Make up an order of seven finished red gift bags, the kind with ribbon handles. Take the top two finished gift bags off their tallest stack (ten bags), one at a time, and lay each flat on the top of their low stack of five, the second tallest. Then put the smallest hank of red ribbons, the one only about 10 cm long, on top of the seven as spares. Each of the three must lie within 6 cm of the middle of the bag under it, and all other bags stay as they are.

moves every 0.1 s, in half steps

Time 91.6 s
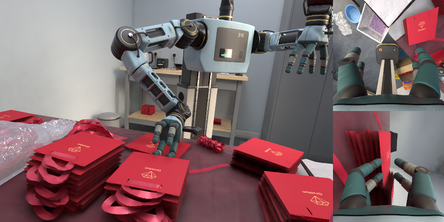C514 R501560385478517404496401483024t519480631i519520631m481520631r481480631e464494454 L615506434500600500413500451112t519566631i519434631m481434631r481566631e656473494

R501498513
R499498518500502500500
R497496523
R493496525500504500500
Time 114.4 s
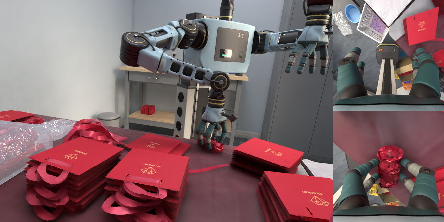C514 R545575437500600500422500437042t519474631i519532632m481530632r481472631e473498446 L615506434500600500413500451112t519566631i519434631m481434631r481566631e656473494

Rt500501500i500498500m500499500r500501500
Rt500505498i500491498m500491498r500508498
Rt500510497i500483496m500483496r500515496
Rt500513496i500478494m500479494r500520494
hold
Ri500481495
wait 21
R499496503
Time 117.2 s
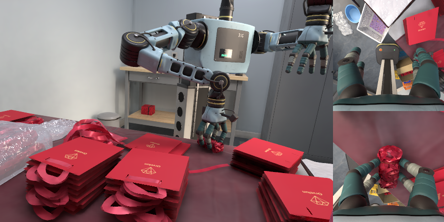C514 R545575437500600500422500437037t519476630i519529631m481527631r481475631e473498446 L615506434500600500413500451112t519566631i519434631m481434631r481566631e656473494

R501494502
R501486502
R500480500
R498472501500502500500
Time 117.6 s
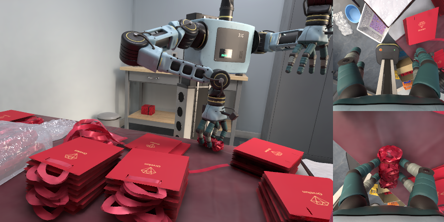C514 R545573437500600500422500437037t519476630i519529631m481527631r481475631e472497446 L615506434500600500413500451112t519566631i519434631m481434631r481566631e656473494

R497466499
R494460496500504500500
R492454492500504500500
R490452487500506500500
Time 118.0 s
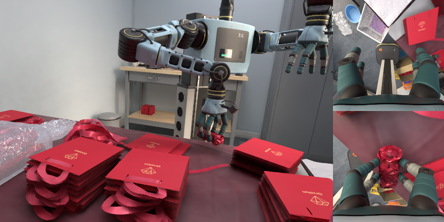C514 R544566436500600500421500439037t519476630i519529631m481527631r481475631e471495447 L615506434500600500413500451112t519566631i519434631m481434631r481566631e656473494

R486450482500508500500
R479450472500512500500
R472448462501514502500
R466446452501518502500
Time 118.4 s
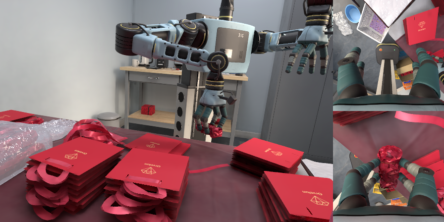C514 R540558431500600500417500444037t519476630i519529631m481527631r481475631e468490449 L615506434500600500413500451112t519566631i519434631m481434631r481566631e656473494

R460446445500522500500
R455452439500524500500
R454462435500524500500
R452472432500526500500
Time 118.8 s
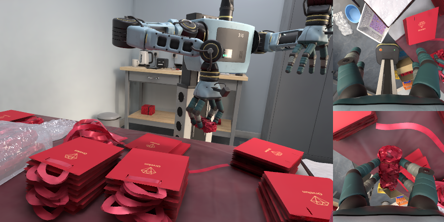C514 R533551421500600501410501456036t519476630i519529631m481527631r481475631e464485451 L615506434500600500413500451112t519566631i519434631m481434631r481566631e656473494

R452478427498528501500
R452484425498530501500
R450488422498530501500
R447490421498530501500
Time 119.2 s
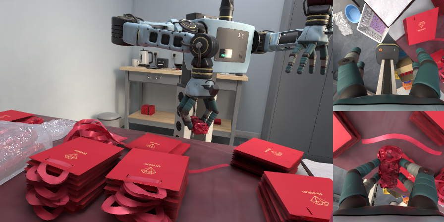C514 R525549408500600501404501471036t519476630i519529631m481527631r481475631e463483452 L615506434500600500413500451112t519566631i519434631m481434631r481566631e656473494

R447490421498532501500
R445492421498532501500
R446492423498532501500
R444494424498530501500
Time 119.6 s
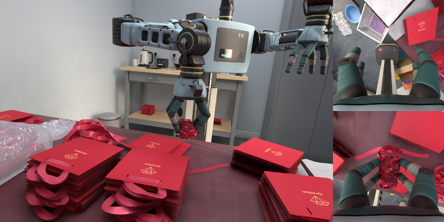C514 R516548395501600501401501489036t519476630i519529631m481527631r481475631e464484451 L615506434500600500413500451112t519566631i519434631m481434631r481566631e656473494

R445496426498528501500
R443498427498526501500
R444498428498526501500e523510477
R446500432499524503500e526510475
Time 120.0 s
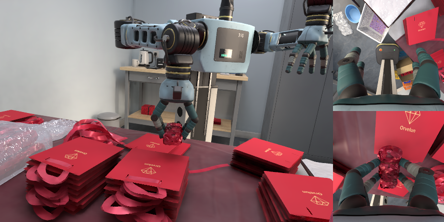C514 R508548384501600501400501502036t519476630i519529631m481527631r481475631e467486448 L615506434500600500413500451112t519566631i519434631m481434631r481566631e656473494

R451502434499524503500
R459506442498520501500
R466508447498518501500
R474506457496514502500
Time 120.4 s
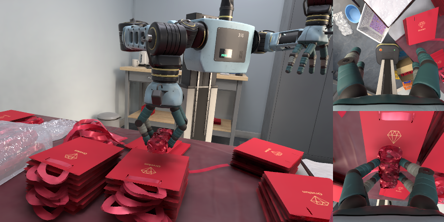C514 R500549372501600501401501516036t519476630i519529631m481527631r481475631e472488444 L615506434500600500413500451112t519566631i519434631m481434631r481566631e656473494

R479506463496512502500
R486512473
R488518479499506503500
R494522485499504503500
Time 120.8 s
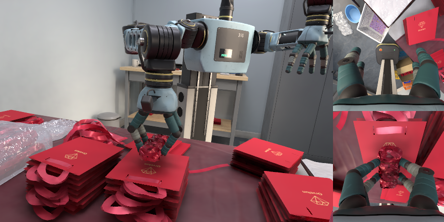C514 R497551367500600501402500521036t519476630i519529631m481527631r481475631e476490441 L615506434500600500413500451112t519566631i519434631m481434631r481566631e656473494

R497522488
R497518493498502501500
R498512496
hold
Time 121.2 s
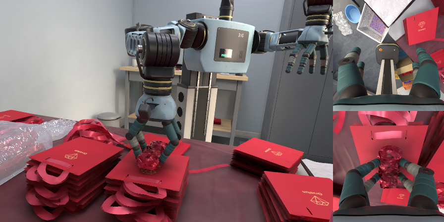C514 R497555365500600500402500522036t519476630i519529631m481527631r481475631e478491440 L615506434500600500413500451112t519566631i519434631m481434631r481566631e656473494

hold
hold
R502498504
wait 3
R499500503
R499502503
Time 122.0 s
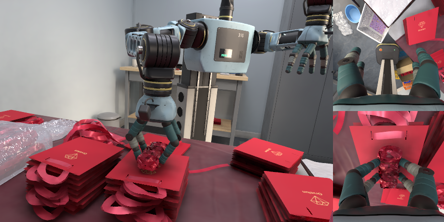C514 R497555365500600500402500522036t519476630i519529631m481527631r481475631e478492440 L615506434500600500413500451112t519566631i519434631m481434631r481566631e656473494

R499504503
R502504504
R502504504
R501504502
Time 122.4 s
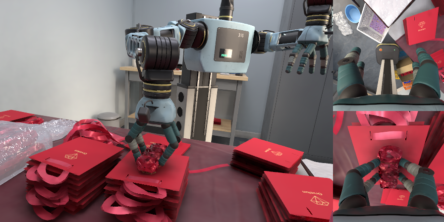C514 R497556365500600500402500522036t519476630i519529631m481527631r481475631e479492440 L615506434500600500413500451112t519566631i519434631m481434631r481566631e656473494

hold
R499502503
R500504504
R500506504
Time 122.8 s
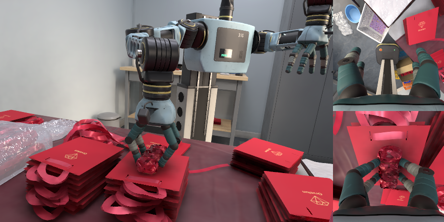C514 R497557365500600500402500522036t519476630i519529631m481527631r481475631e479492440 L615506434500600500413500451112t519566631i519434631m481434631r481566631e656473494

R501496502
R501494502
hold
hold
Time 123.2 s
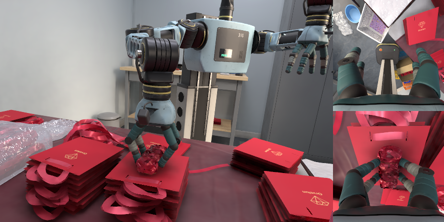C514 R497557365500600500402500522036t519476630i519529631m481527631r481475631e479492440 L615506434500600500413500451112t519566631i519434631m481434631r481566631e656473494

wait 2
Rt500507498i500488497m500488497r500512496
Rt500502500i500497500m500497500r500503500
Rt500498500i500502500m500502500r500498500
Rt500497500i500503500m500503500r500497500
Rt500493500i500506500m500506500r500493500
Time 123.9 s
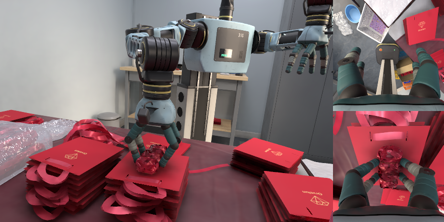C514 R497556365500600500402500522042t519474630i519532631m481530631r481472631e479492440 L615506434500600500413500451112t519566631i519434631m481434631r481566631e656473494

Rt500478500i500519500m500519500r500480500
Rt500474500i500524500m500524500r500475500
Rt500481500i500517500m500518500r500481500
Ri500508500
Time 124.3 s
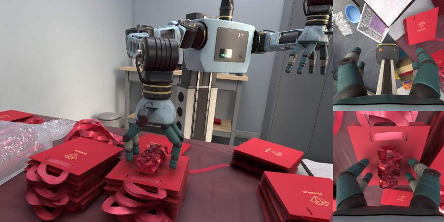C514 R497556365500600500402500522082t519451631i519549632m481548632r481453631e479492440 L615506434500600500413500451112t519566631i519434631m481434631r481566631e656473494

hold
hold
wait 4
R500492504
R500486504
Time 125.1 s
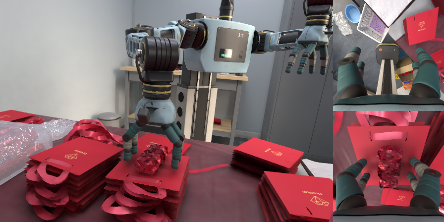C514 R496556365500600500402500522090t519447631i519554632m481553631r481447631e479492440 L615506434500600500413500451112t519566631i519434631m481434631r481566631e656473494

R502474504
R502464504
R502454504
R500444504
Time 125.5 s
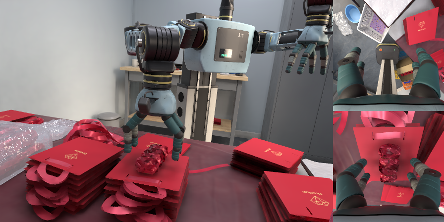C514 R497552365500600500402500522090t519447631i519554632m481553631r481447631e478491440 L615506434500600500413500451112t519566631i519434631m481434631r481566631e656473494

R502436505
R505426511
R510420526
R513420540500498500500
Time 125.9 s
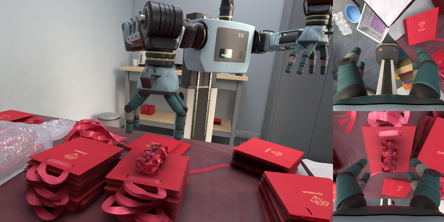C514 R497539367500600500402500522090t519447631i519554632m481553631r481447631e476488441 L615506434500600500413500451112t519566631i519434631m481434631r481566631e656473494

R519430553502496499500
R522442560502496499500
R528452564502494499500
R530460568502494499500
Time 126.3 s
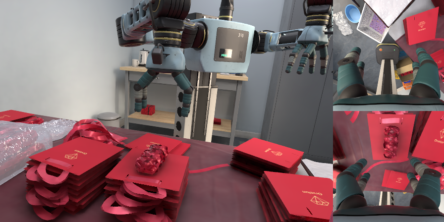C514 R501529376500600499402500519090t519447631i519554632m481553631r481447631e470484445 L615506434500600500413500451112t519566631i519434631m481434631r481566631e656473494

R533468569502492499500
R532476571502492499500
R532482571502492499500
R530486568502494499500
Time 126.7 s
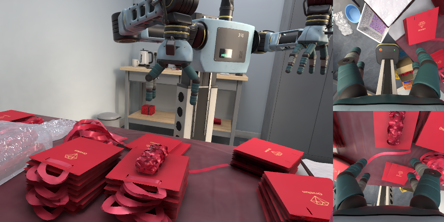C514 R506526387500600499401500515090t519447631i519554632m481553631r481447631e465481451 L615506434500600500413500451112t519566631i519434631m481434631r481566631e656473494

R527492560502494499500
R525496550
R519498538502496499500
R513498525
